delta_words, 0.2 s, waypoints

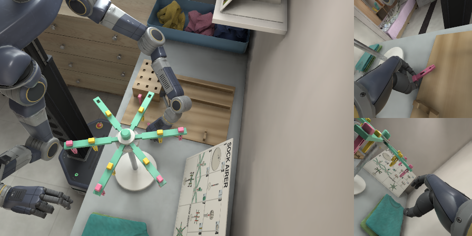R -332 840 188, 56 81 -17, 82 -57 0, 70, tips 15 4 125, 24 89 126, 6 89 125, -10 40 66, -21 39 60. L -65 1098 561, -2 100 5, 86 -1 52, 7, tips 15 -31 124, 16 -61 125, 7 -44 66, -9 -40 58, -21 -40 53. Base. Camera 1893, 3 86 51, 100 -3 0

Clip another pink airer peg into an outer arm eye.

R right 0 open 1t500500500i500500500m500500500r500500500l500500500 L right 0 close 7t501491498i501509497m500500497r500499498l500499499 B500500500
